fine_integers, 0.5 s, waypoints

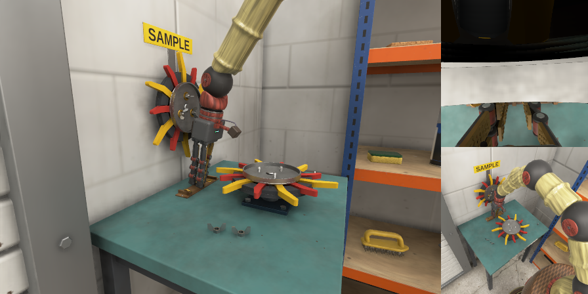R 747 -211 28, 21 -2 -98, -9 -100 0, 22. Base. Camera 430 372 260, 39 -90 -21, -92 -39 0
74679,-21092,2752,31126,-1410,3328,2248,0,0,0

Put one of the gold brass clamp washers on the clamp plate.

72002,-20838,8674,31125,-1402,3321,1840,0,-5,-3
